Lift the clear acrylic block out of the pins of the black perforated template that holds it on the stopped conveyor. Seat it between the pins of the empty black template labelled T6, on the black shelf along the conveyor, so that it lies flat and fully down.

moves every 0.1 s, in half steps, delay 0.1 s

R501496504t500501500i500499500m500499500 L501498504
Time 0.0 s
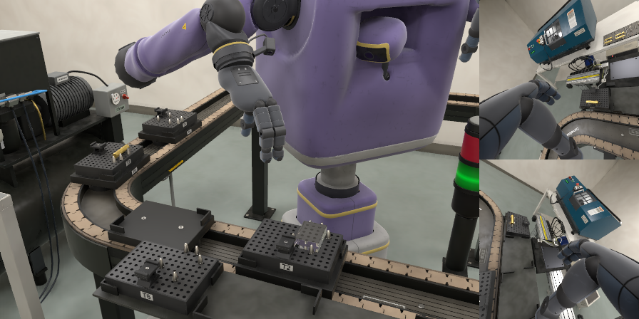C525 R505566407500600499537499407082t517489604i526592607m507592607e445551476 L596540418502600502463499593083t517511604i526408607m507408607e644535474

R502508512500496500500t500511501i500488500m500488500
R503524523499488498500t500507502i500495501m500497501
R506542536496482498500t500506501i500496500m500496500
R509558547495476497500t500504500i500496500m500496500
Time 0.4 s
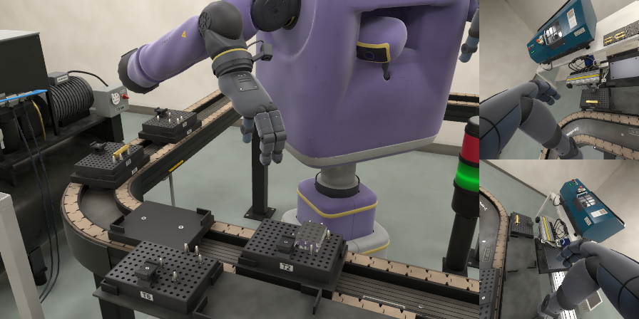C525 R505570410501600498543498410073t517496606i526585607m507585607e446555478 L596540418502600502463499593083t517511604i526408607m507408607e644535474

R514568550493470498500i500497499m500497499 L502496503
R521572549493468501500i500496500m500496500
R527572547493468501500t500507501i500495500
R530572545494468502500t500517500i500488500m500494500
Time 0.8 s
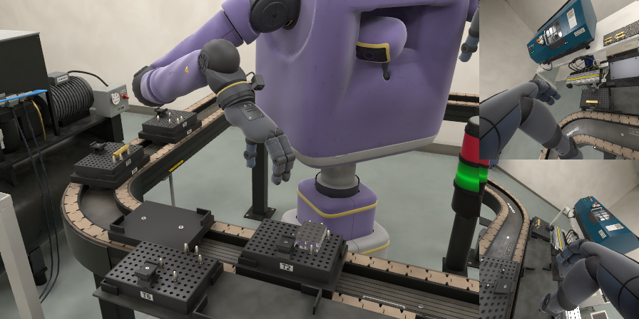C525 R509585420502600494562494422065t517501606i526581607m507581607e448567492 L596540418502600502463499593083t517511604i526408607m507408607e644535474

R539574543494468505500t500505500i500497500m500499500
R545576541492468506500t500494499i500502499
R551572539493468508500i500504500
R554568536493470511500
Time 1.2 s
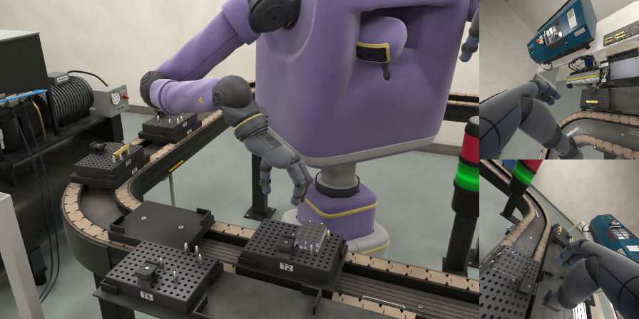C525 R517603429501599489579493439057t517505606i526578607m507578607e450572500 L596540418502600502463499593083t517511604i526408607m507408607e644535474

R553562532493472511500t500497500i500501500m500501500
R552554527495476509500
R543540522496482508500
R531524514497488505500
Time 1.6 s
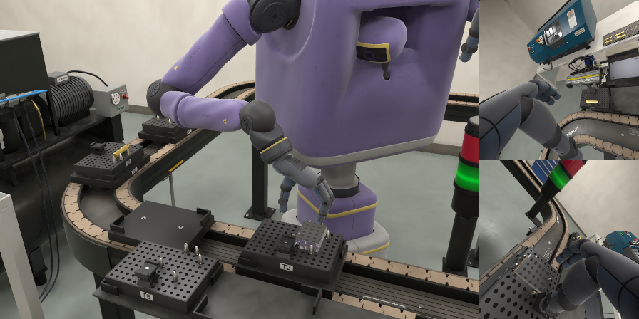C525 R529616435496599484590497457063t517501606i526580607m507580607e454576498 L596540418502600502463499593083t517511604i526408607m507408607e644535474

R519512508498494504500
R509506505
R504500505500498500500
hold
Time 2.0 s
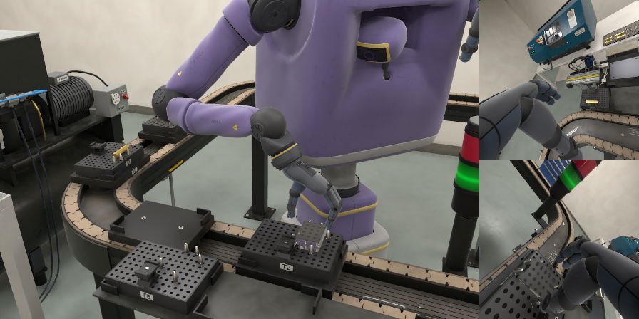C525 R532619436494598483592499461063t517501606i526580607m507580607e457579497 L596540418502600502463499593083t517511604i526408607m507408607e644535474

hold
R501498502
hold
R501500502
R501512502
R504526502
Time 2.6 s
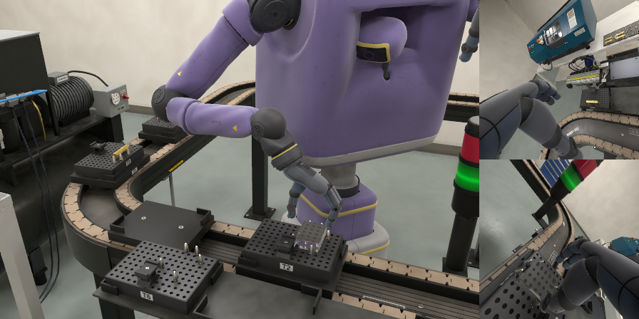C525 R532620436494598483592499461063t517501606i526580607m507580607e457579497 L596540418502600502463499593083t517511604i526408607m507408607e644535474

R503536500
R503536500e516516510
R501528502e515514509
R502516503t500504500i500495500m500495500e508508504
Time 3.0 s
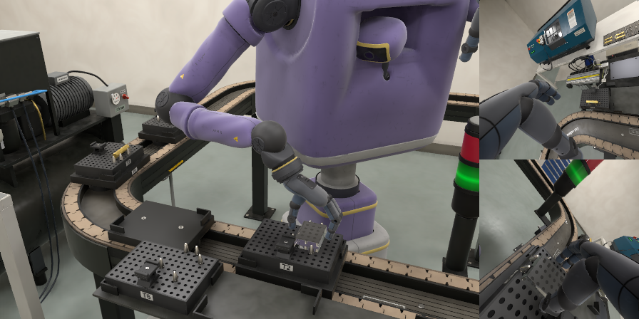C525 R533627436494598483592499461063t517501606i526580607m507580607e460582499 L596540418502600502463499593083t517511604i526408607m507408607e644535474

R502508503e503504500
R501504502t500504500
Rt500503500i500498500m500499500
Rt500511500i500492499m500496500
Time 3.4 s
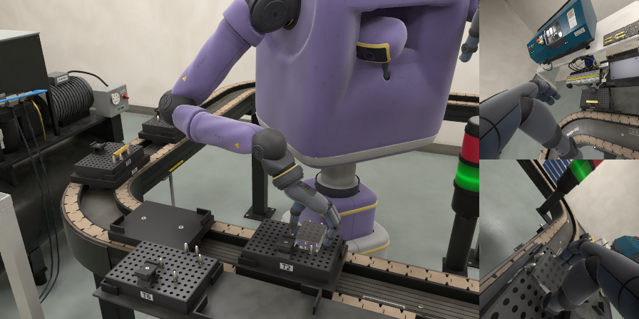C525 R533630436494598483592499461056t517504606i526576607m507576607e460583499 L596540418502600502463499593083t517511604i526408607m507408607e644535474

Rt500503500i500497500m500498500
Rt500511500i500491499m500495500
Rt501520497i500485497m500492499
Rt502526495i500481496m500490499
hold
